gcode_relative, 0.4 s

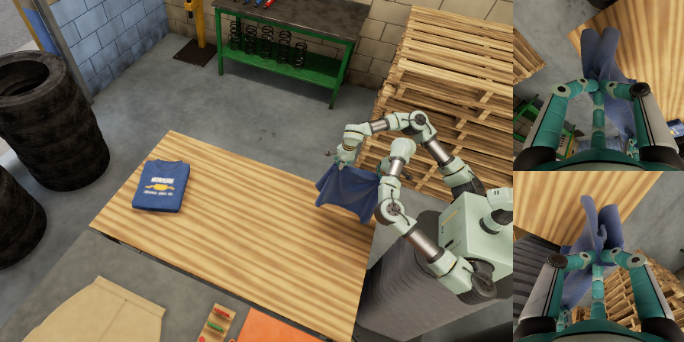R 576 -229 439, 0 -7 -100, 0 -100 7, 4, tips 0 -10 143, 9 5 143, -9 4 142. L 374 -229 439, 0 -8 -100, 0 100 -8, 3, tips 0 10 143, 8 -4 142, -8 -4 142. Base. Camera 681 802 1604, 18 -58 -80, -94 -34 4

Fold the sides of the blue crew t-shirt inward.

T1 G91 G1 X-9.5 Y-16.0 Z-0.9 A-3.6 B0.1 C-0.1 S27.9
T2 G91 G1 X3.8 Y-16.1 Z-0.8 A-4.0 B-0.1 C0.0 S26.9
